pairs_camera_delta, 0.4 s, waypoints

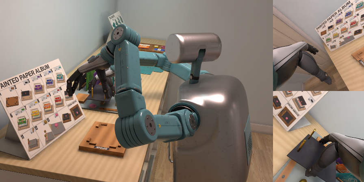R -176 10 1736, -10 93 35, -98 -15 12, 96, tips 15 -15 121, 20 108 123, 4 108 125. L -151 7 1113, -9 93 35, 99 11 -5, 96, tips 15 12 123, 21 -106 124, 4 -106 125. Base. Camera 717, 9 -93 -35

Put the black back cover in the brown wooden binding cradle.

R: position x=+50 y=+14 z=-24 rotation rx=-0.1 ry=+0.1 rz=-0.4 grip=-2 thumb thumb_x=-1 thumb_y=+17 thumb_z=+3 index index_x=-1 index_y=-16 index_z=+4 middle middle_x=+0 middle_y=-9 middle_z=+1 | L: position x=+0 y=+0 z=+0
